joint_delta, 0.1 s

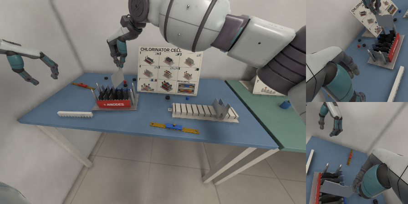R joints 134 1 -80 80 100 -58 0, 670 376 241, -3 13 -99, 16 98 12, 0, tips 21 52 152, 25 67 154, 9 56 78. L joints 21 64 61 110 87 -103 -13, 470 661 205, 0 0 -100, -97 26 0, 50, tips 22 -23 153, 30 -93 154, 6 -93 154. Torso joints 291. Camera 254 31 429, 71 28 -65, 37 -93 0

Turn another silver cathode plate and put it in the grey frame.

R502454509418591472354500t507531486i506471485m500500500 L503504504498505497502501t500500500i500501500m500500500 T494
